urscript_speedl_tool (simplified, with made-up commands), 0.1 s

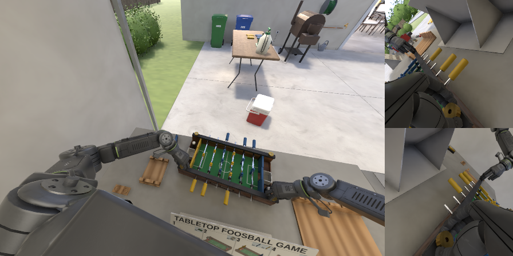R 367 646 151, 0 100 0, -99 0 17, 17, tips 12 22 104, 21 52 106, 4 52 105, -8 34 50, -18 34 45. L -56 646 301, -1 100 1, -86 -1 51, 17, tips 13 -24 104, 20 -53 106, 6 -55 106, -8 -33 49, -18 -33 44. Base. Camera 747, 0 75 66, 100 0 0

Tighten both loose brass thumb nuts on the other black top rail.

right: speedl(in_tool([0.000, 0.000, 0.000, 0.02, -0.03, 1.30]), a=5)
right: rq_move(247)
right: set_thumb([0.000, 0.000, 0.000])
right: set_index([0.000, 0.000, 0.000])
right: set_middle([0.000, 0.000, 0.000])
right: set_ring([0.000, 0.000, 0.000])
right: set_little([0.000, 0.000, 0.000])
left: speedl(in_tool([0.003, 0.004, -0.004, 0.01, -0.03, 1.77]), a=5)
left: rq_move(246)
left: set_thumb([0.000, 0.000, 0.000])
left: set_index([0.000, 0.000, 0.000])
left: set_middle([0.000, 0.000, 0.000])
left: set_ring([0.000, 0.000, 0.000])
left: set_little([0.000, 0.000, 0.000])
set_base([0.000, 0.000, 0.00])
